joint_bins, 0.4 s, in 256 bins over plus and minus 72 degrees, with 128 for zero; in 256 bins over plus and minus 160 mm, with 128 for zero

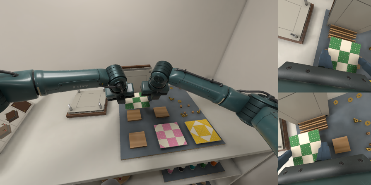R joints 67 38 -66 100 54 -86 60, 553 -161 104, 42 3 -91, -7 -100 -7, 0. L joints 94 9 -103 82 -108 67 76, 560 -29 102, 42 -8 -90, -4 -100 7, 0. Torso joints 334. Base. Head -12 38. Camera 114 -17 495, 77 -16 -61, -20 -98 0

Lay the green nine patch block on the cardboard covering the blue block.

128 127 128 128 128 127 129 0 128 129 128 128 128 128 128 0 128 128 128 128 128 128
